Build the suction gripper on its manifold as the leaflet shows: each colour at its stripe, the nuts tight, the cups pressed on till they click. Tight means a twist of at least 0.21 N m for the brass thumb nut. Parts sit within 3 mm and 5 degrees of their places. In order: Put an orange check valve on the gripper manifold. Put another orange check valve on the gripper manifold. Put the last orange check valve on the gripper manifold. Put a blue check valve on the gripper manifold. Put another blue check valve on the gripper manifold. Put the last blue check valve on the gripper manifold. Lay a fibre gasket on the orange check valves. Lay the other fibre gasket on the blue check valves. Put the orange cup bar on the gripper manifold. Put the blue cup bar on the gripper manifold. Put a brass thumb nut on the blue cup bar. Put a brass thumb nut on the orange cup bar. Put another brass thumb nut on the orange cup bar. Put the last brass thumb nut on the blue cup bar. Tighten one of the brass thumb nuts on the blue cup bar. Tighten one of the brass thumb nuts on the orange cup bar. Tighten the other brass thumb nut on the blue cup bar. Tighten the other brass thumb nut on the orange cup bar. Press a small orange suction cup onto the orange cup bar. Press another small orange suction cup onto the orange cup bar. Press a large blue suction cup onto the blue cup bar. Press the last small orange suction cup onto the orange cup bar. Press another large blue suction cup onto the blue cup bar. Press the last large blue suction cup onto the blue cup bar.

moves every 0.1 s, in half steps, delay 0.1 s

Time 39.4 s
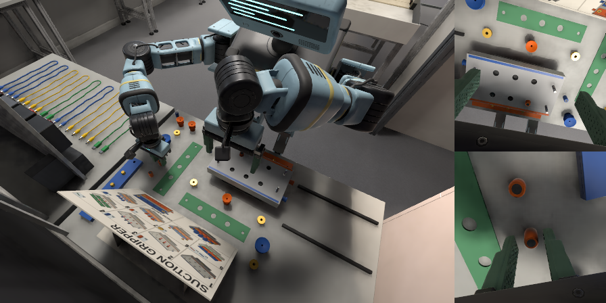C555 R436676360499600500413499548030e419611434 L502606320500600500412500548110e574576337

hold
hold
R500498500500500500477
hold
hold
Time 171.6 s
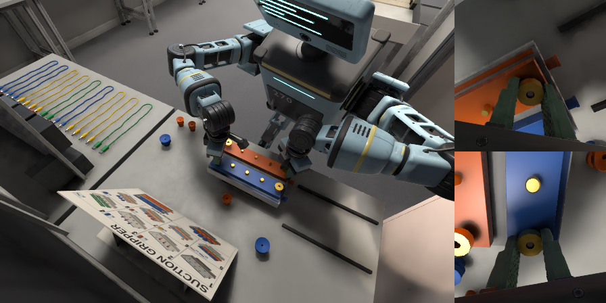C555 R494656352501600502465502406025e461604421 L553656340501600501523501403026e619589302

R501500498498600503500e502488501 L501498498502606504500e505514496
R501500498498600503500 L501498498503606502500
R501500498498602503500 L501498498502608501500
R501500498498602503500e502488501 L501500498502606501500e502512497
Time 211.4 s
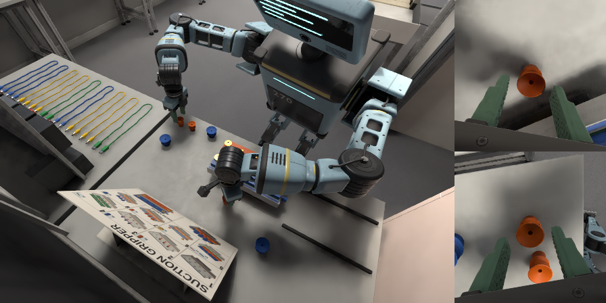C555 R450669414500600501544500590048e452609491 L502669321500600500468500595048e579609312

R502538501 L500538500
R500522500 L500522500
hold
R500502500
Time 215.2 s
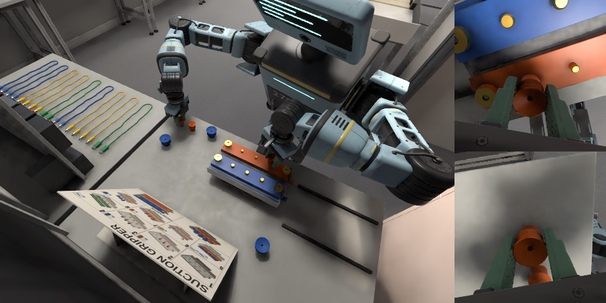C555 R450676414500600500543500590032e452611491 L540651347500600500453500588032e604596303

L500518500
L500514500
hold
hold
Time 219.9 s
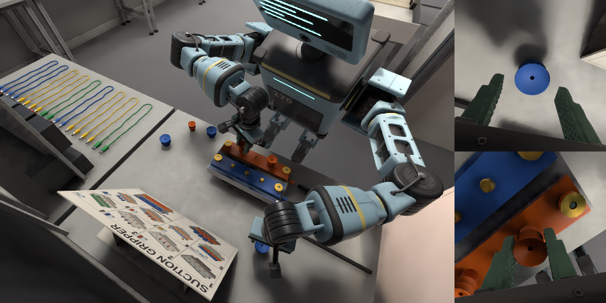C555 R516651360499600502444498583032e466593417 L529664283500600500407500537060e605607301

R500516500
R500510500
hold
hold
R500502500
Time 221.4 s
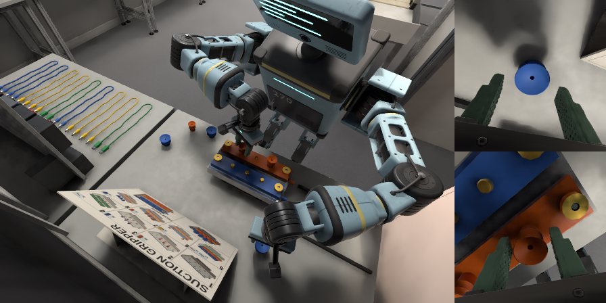C555 R516651360499600502444498583044e466594417 L529664283500600500407500537060e605607301

R489450510e499470516
R475436524e490464534
R454444541500500500504e473476556
R435474560e458496575
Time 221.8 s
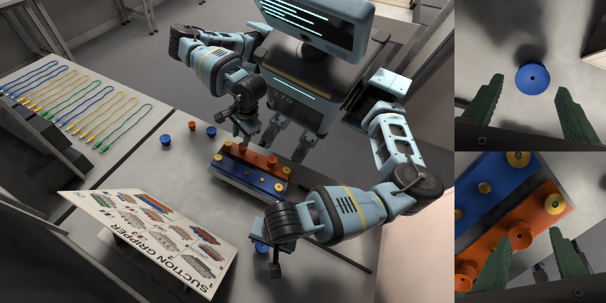C555 R512640364499600501444498583044e465589421 L529664283500600500407500537060e605607301

R422506568e450516587
R421524570e453528591
R425536568501500498500e458534594
R427542567e466536592
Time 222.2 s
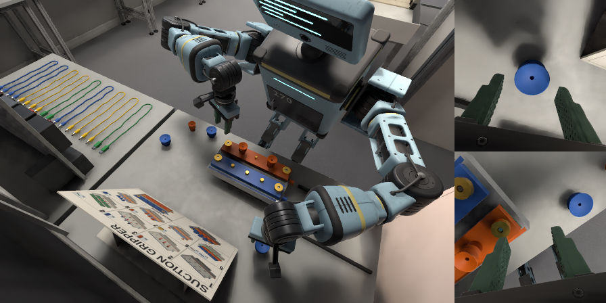C555 R493643380499600501444499583048e453593445 L529664283500600500407500537060e605607301

R427546564500500500500e473534597
R428548566
R428548566500500500500
R428548563
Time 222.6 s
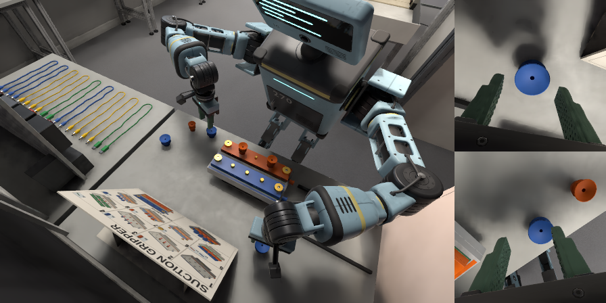C555 R479652393499600500444499583048e449599461 L529664283500600500407500537060e605607301

R434544557500500500500
R447536549
R463524535500500500500
R477516521
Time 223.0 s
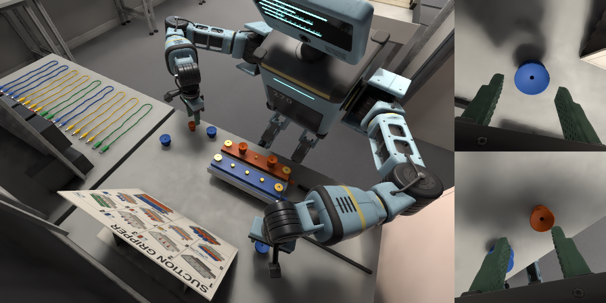C555 R465662406500600500444500583048e449608481 L529664283500600500407500537060e605607301

R486508510500500500500
hold
hold
R500500500
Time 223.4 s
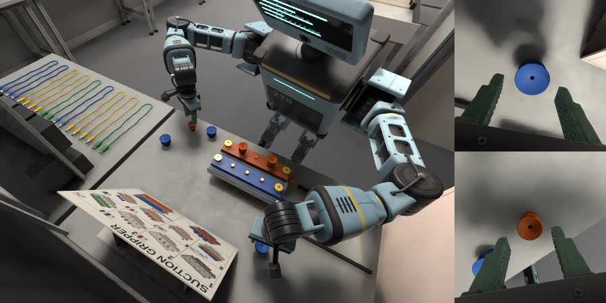C555 R464663408500600500444500583048e450609483 L529664283500600500407500537060e605607301

hold
R500512500 L499510502
R500532500e499502502 L496530502
R498546499 L496546502
R498552499 L497550501
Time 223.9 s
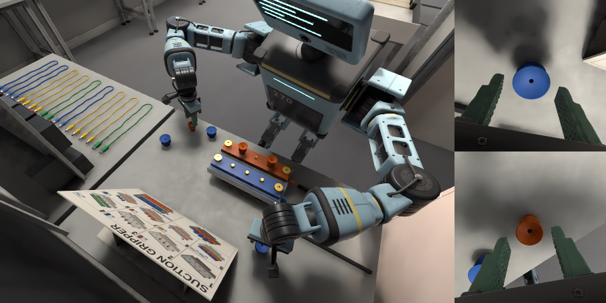C555 R463668408500600500444500583048e450609483 L529668283500600500407500537060e604608301

R500546500 L500544500
R500530500 L500530500
R500514500 L500516500
hold
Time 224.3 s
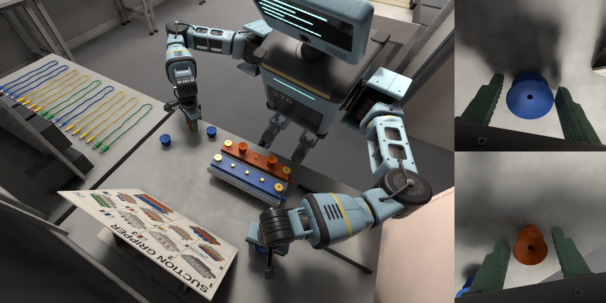C555 R463676407500600500444499583048e449612482 L529676283500600500407500537060e604613301

R500500500
R500500500498500499475 L500500500500500500475
hold
R500500500500500500500
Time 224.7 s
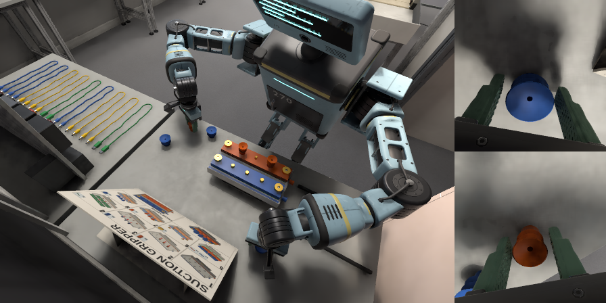C555 R463676408500600500444500583036e449612483 L529677283500600500407500537052e604613301

hold
hold
hold
R502480497
R510458492
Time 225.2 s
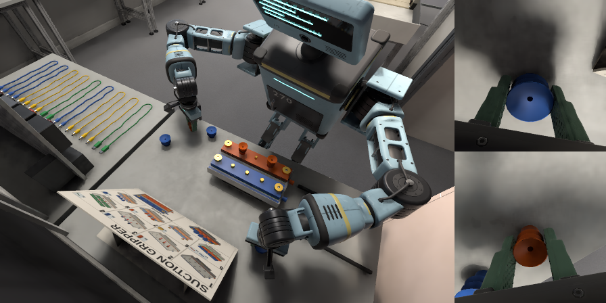C555 R463676408500600500444500583032e449612483 L529676283500600500407500537044e604613301

R527442477500502500500
R547436461500504500500
R560438448502504501500e493462426
R567442441502506501500e499458413
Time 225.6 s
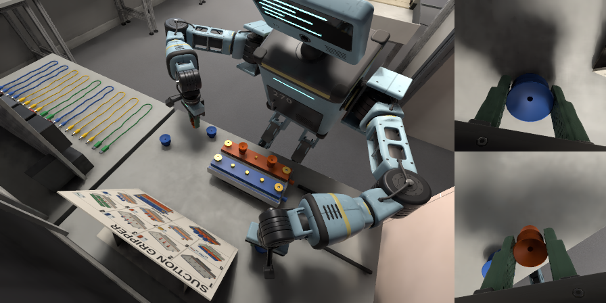C555 R471663401500600500446500584032e448606472 L529676283500600500407500537044e604613301

R572448437500506500500e505460408
R575454437500506500500e511464407
R576454435500506500500e517462408
R577456433498506499500e525464407
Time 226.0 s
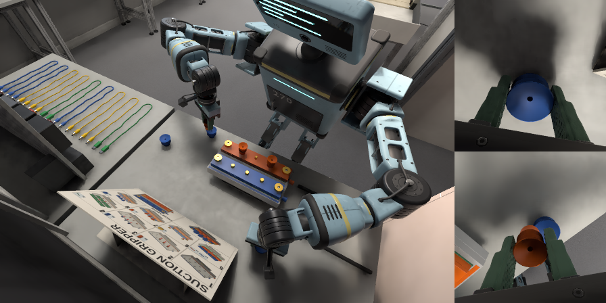C555 R487652387499600500450499586032e451597451 L529676283500600500407500537044e604613301

R577460433498506499500e532468407
R577462433500506500500e540464409
R577464433500506500500
R578466432498506499500
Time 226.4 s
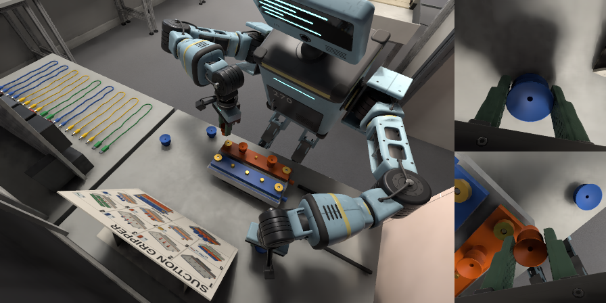C555 R502643374500600500453499588032e457591436 L529676283500600500407500537044e604613301

R579472430498506499500
R578482432499506502500
R566498443499506502500e556488436
R549512458e541496455
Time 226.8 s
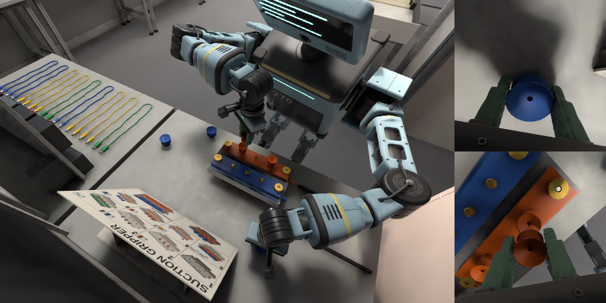C555 R519637359500600501457499590032e469587417 L529676283500600500407500537044e604613301

R527520477498502499500
R511520490
R502512497 L500500500
hold
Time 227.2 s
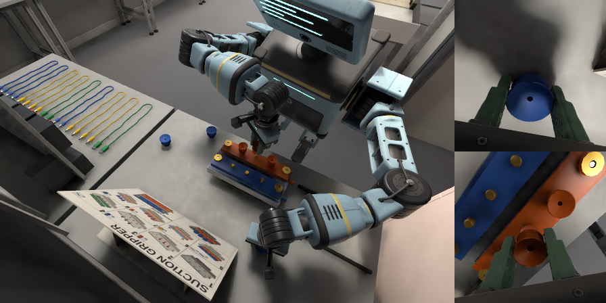C555 R527641353500600500459500591032e475587410 L529676283500600500407500537044e604613301

hold
R505508503
R511516505503500499500
R509520504
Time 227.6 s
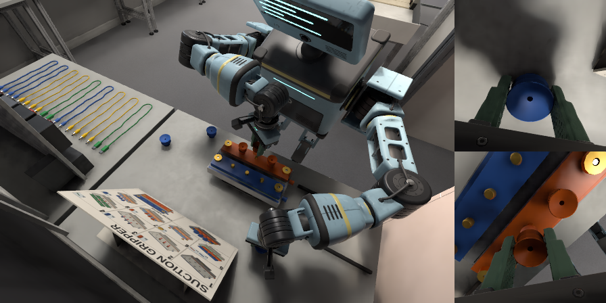C555 R528643353500600501459499591032e476588409 L529676283500600500407500537044e604613301

R503520502
R502522501
R500524500
R500522500
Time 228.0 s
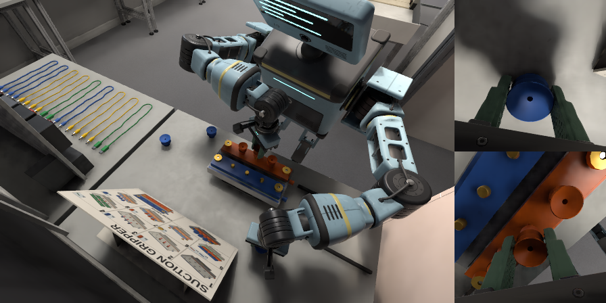C555 R528648353500600501459499591032e475591408 L529676283500600500407500537044e604613301

R500518500
R500516500
R500518500
R500516500
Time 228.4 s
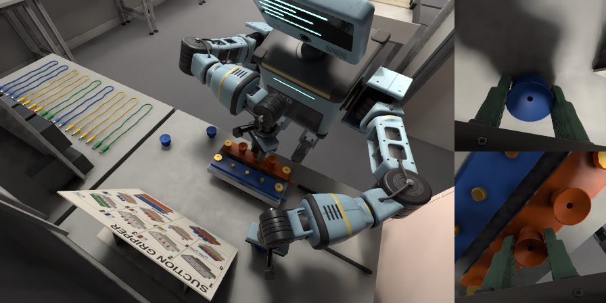C555 R528652353500600501459499591032e475593408 L529676283500600500407500537044e604613301

R500512500
R500508500
hold
hold
R500504500
R500498500
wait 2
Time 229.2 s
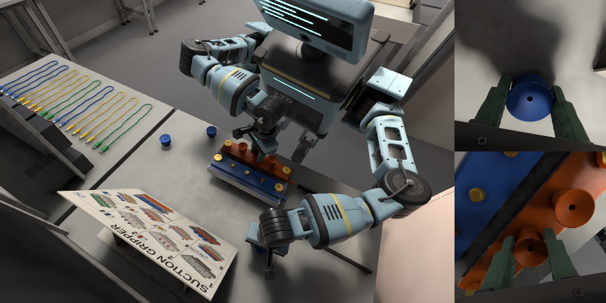C555 R528652353500600501459499591032e475593407 L529676283500600500407500537044e604613301

R500498500502500501515
R500498500502500501512
hold
hold
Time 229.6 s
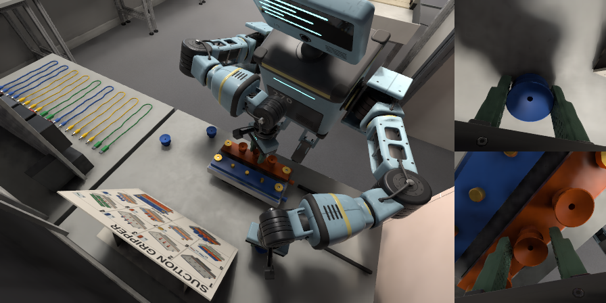C555 R529652353500600502459498591044e475593407 L529676283500600500407500537044e604613301

R500490500 L499490504
R500470500e504480505 L501474510
R494448501e501468513 L500456529e507470500
R485428505e497464519 L501448553
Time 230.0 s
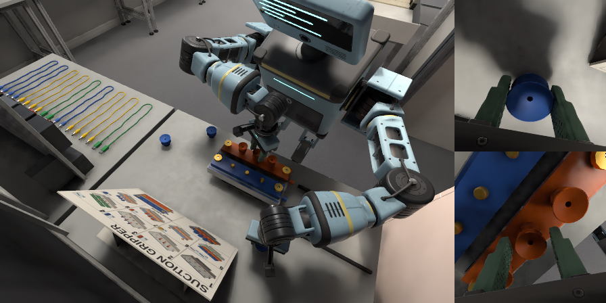C555 R528648353500600502459498591044e475591408 L529673285500600500407500537044e604612300

R462436514500500500516e482474531 L501442572
R433470526e458494549 L503442583
R414502532e448508557 L501442587
R409520534 L500444588
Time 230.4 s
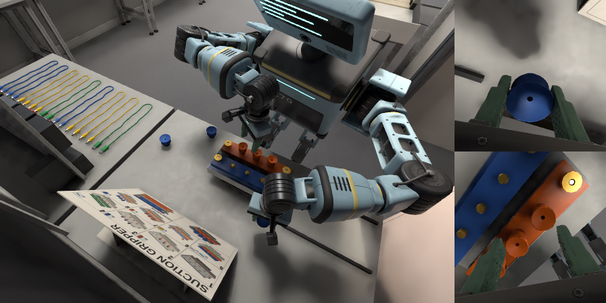C555 R515638358500600502459498591060e468587418 L529659303500600500407500537044e607602301

R410528532 L501444589
R410530532500500500500 L502444588
R409530534 L502450580
R409530534e463520567 L499458567
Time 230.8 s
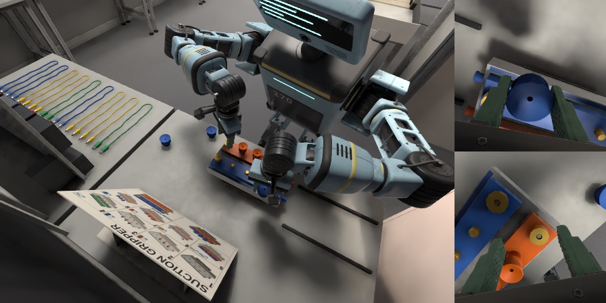C555 R497644364500600501459499591060e460591428 L530648320500600500407500537044e606597302

R410528532500500500500 L500470548
R410526532 L502480530
R410528532500500500500 L500490514
R409530534
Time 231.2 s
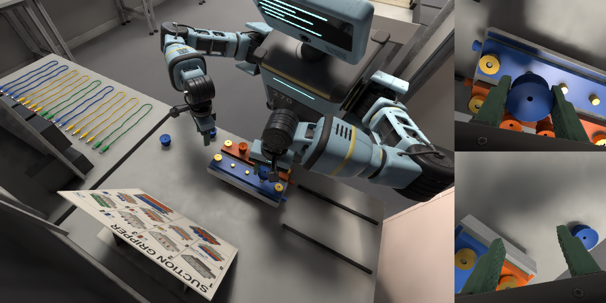C555 R475651373500600501459499591060e452598446 L530642330500600500407500537044e603593304

R409530534
R410530532e489516550 L500500500
R408528531
R408526531
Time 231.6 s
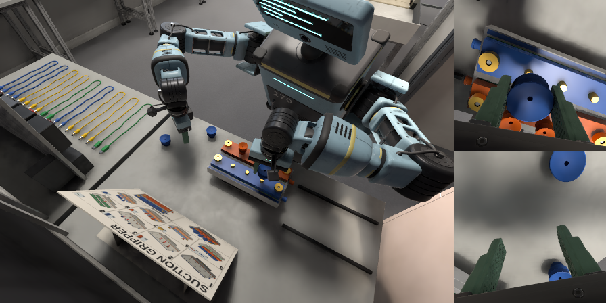C555 R455657380500600501459499591060e449603457 L530642330500600500407500537044e603593304

R416526529
R431522524497500501500
R450516518
R469508511
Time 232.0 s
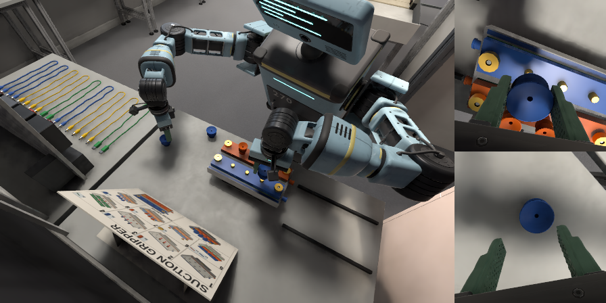C555 R440662386500600500459500591060e448606462 L530642330500600500407500537044e603593304

R485504505
hold
hold
hold
R500500500 L502506504
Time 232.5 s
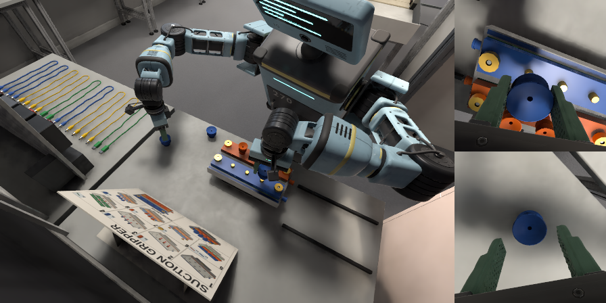C555 R437663387500600500459500591060e448607463 L530642330500600500407500537044e603593304

L503514509
L505520508
L502520504
L502522501
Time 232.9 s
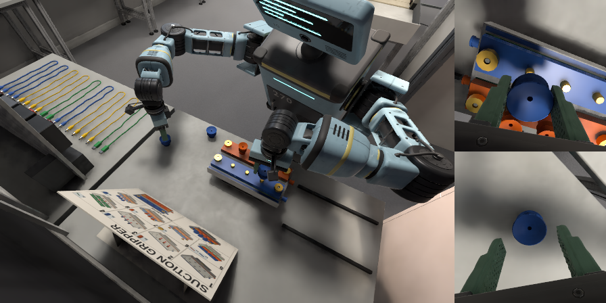C555 R437663387500600500459500591060e448607463 L531645331500600500407500537044e603594304

R500504500 L500524500e501504498
R501520498 L500522500
R503540499 L500518500
R502552501e498516499 L500518500
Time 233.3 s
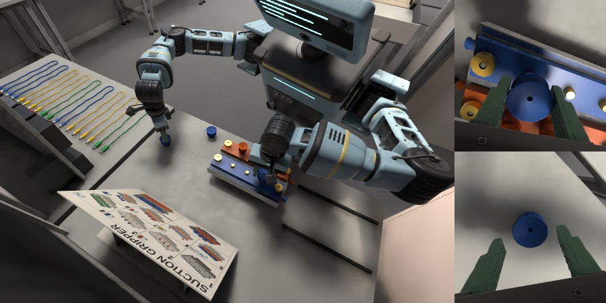C555 R438667387500600500459500591060e448609463 L531650331500600500407500537044e603596303

R500552500e499514494 L500518500499500502500
R501538498 L500516500
R500522500500500500500 L500512500
hold
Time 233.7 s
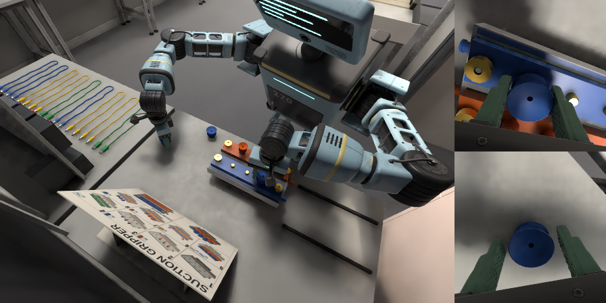C555 R438675387500600500459500591060e448611462 L531653331499600500407499537044e603597303

R500502500
R500500500500500500475
hold
hold
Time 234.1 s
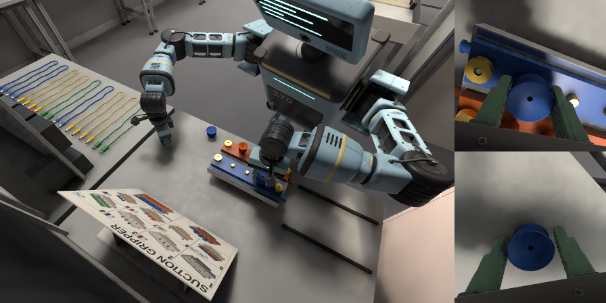C555 R438676387500600500459500591044e448612462 L531653331500600500407500537044e603597303

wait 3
L499502502
L499498502
hold
hold
L499498502500500500514
L499498502500500500512
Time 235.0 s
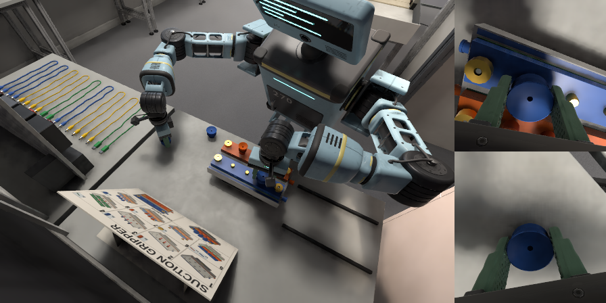C555 R438676387500600500459500591044e448612462 L531653331500600500407500537051e603597303

L500498500
hold
R501490498 L503490499
R502470497 L502472501
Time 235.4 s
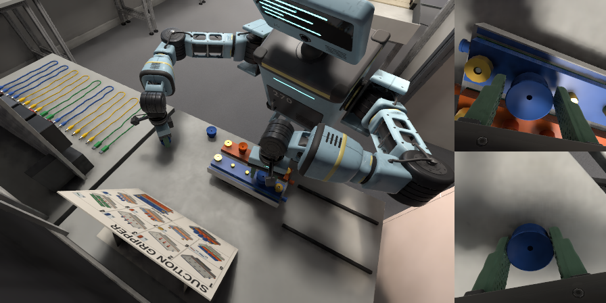C555 R438676387500600500459500591044e448611462 L531652331500600500407500537056e603597303

R513450492500498500500 L507448500
R531436482500496500500 L516428498
R551432469500494500500 L537428498e537462502
R567440460500490500500 L566446498
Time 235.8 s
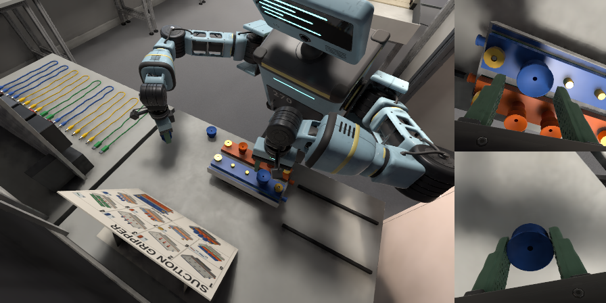C555 R444663383500600500457500590044e448607460 L535638331499600500407500537056e608590303

R577450452500488500500e508470451 L589474496
R581460450502488501500e514468442 L598502497
R583468447500488500500e516472439 L598520497
R584474448501488498500 L598530497
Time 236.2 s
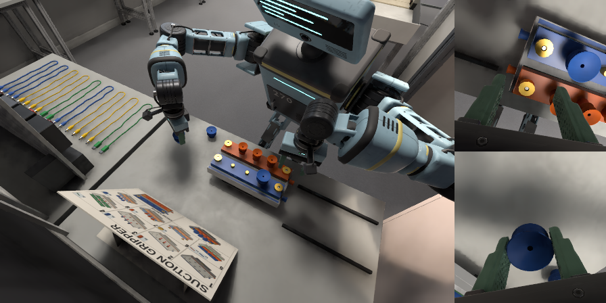C555 R459654373499600500449499586044e450601451 L553637330499600500407499537056e622590302

R584472448500486500500 L588528498
R584476448500486500500 L572526499
R585478446498488499500 L550518500
R585478446498488499500e536482430 L532510499
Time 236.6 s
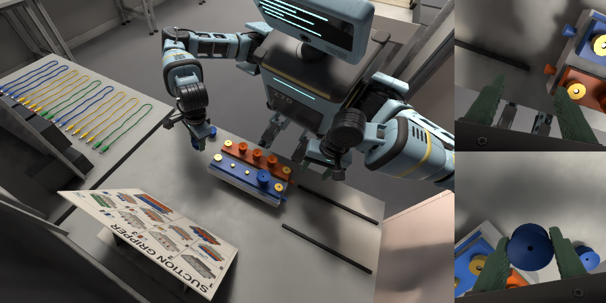C555 R478648361500600500441500581044e455598436 L570642330499600500407499537056e641596301

R584480448500488500500e542476432 L517506499
R584478448500488500500
R577480452500488500500
R562484459500490500500
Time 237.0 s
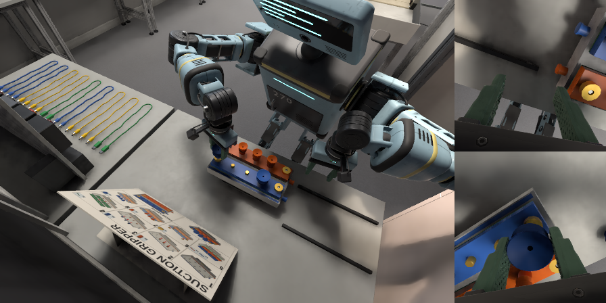C555 R499643348500600500433500574044e466593418 L574643330500600500407500537056e646598302

R546490470500494500500
R529494481
R515496491498498499500
hold
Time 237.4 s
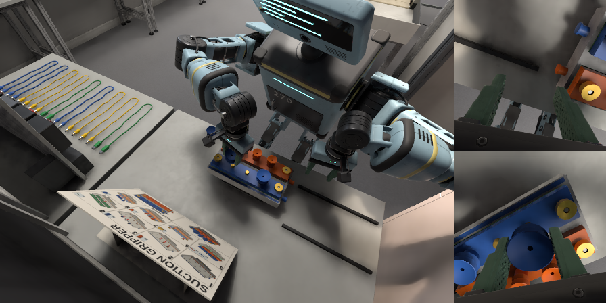C555 R506641343500600500431500572044e471593412 L574643330500600500407500537056e645598302

hold
hold
hold
R503506502
R507514507
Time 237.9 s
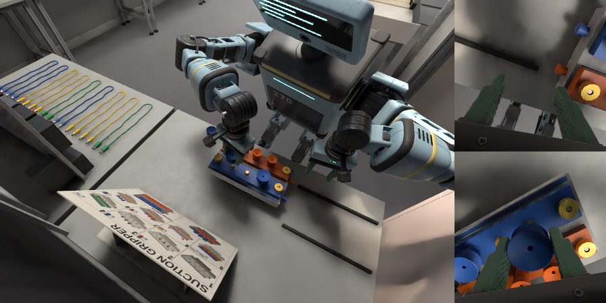C555 R506641343500600500430500572044e471593412 L574643330500600500407500537056e645598302

R506520506
R503520502
R502522501
R500524500e495508504
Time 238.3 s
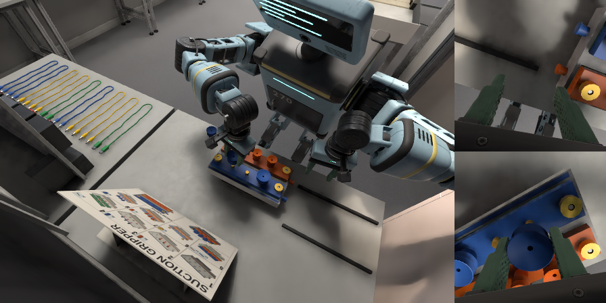C555 R507646344500600500430500572044e470595412 L574643330500600500407500537056e645598302

R498522499e498506499
R500516500e498506499
R500516500e498508499
R500520500e497510501
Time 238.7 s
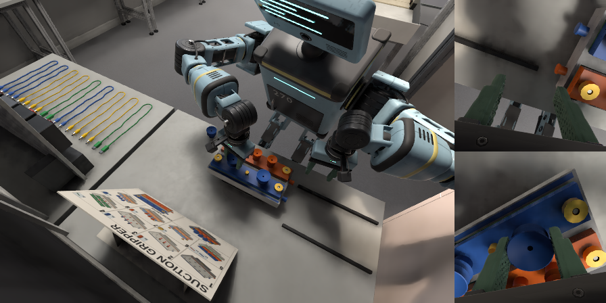C555 R507649344500600500430500572044e470596412 L573643330500600500407500537056e646597302

R500516500e497508501
R500512500e499502502
hold
R500508500
